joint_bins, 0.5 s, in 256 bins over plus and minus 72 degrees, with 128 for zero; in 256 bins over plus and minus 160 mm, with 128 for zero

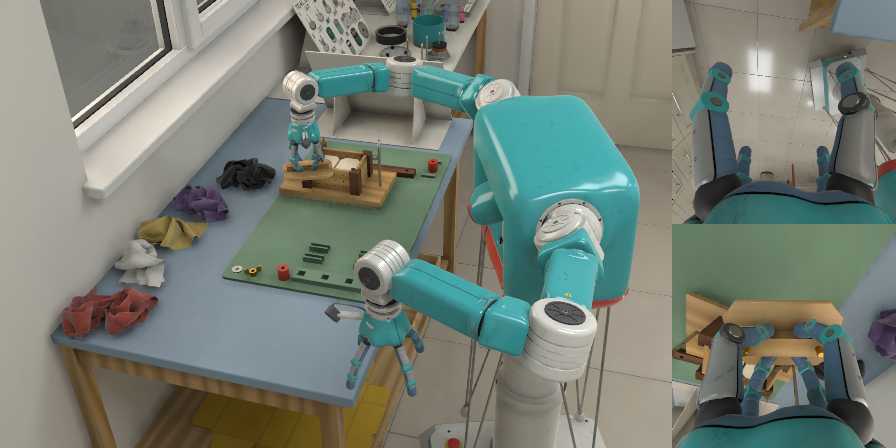R joints 63 68 -47 85 85 -99 71, 512 -407 160, 1 0 -100, 74 -67 0, 31, tips 0 -24 122, 24 0 122, 0 21 122, -20 0 123. L joints 66 92 -52 117 -77 93 -18, 384 397 217, 0 0 -100, 51 -86 0, 126, tips 0 73 123, 73 0 123, 0 -73 123, -73 0 123. Torso joints 404. Base. Camera 459 1419 1224, -1 -82 -57, -100 5 -6

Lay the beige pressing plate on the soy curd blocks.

115 146 135 138 134 132 156 33 128 128 128 128 128 128 128 128 128 127 128 128 128 128 128 128 128 128 128 255 128 128 128 128 128 128 128 128 128 128 128 128 128 128 128 128
